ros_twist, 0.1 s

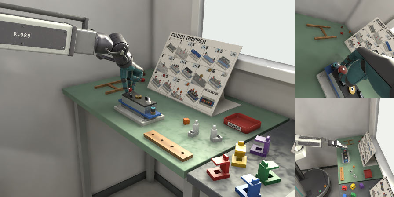R 641 -147 94, -1 1 -100, 98 17 -1, 20, tips 14 29 122, 24 64 123, 6 64 122, -8 28 68, -16 30 59. Base. Camera -277 -894 529, 75 54 -38, 58 -81 0

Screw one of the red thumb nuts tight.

twist: {linear: {x: 0.002, y: -0.003, z: -0.001}, angular: {x: 0.01, y: 0.00, z: -1.73}}
gripper: {position: 0.005}
thumb: {thumb_x: 0.002, thumb_y: 0.013, thumb_z: -0.002}
index: {index_x: 0.000, index_y: 0.000, index_z: 0.000}
middle: {middle_x: 0.000, middle_y: 0.000, middle_z: 0.000}
ring: {ring_x: 0.000, ring_y: 0.000, ring_z: 0.000}
little: {little_x: 0.000, little_y: 0.000, little_z: 0.000}
cmd_vel: {linear: {x: 0.000, y: 0.000}, angular: {z: 0.00}}
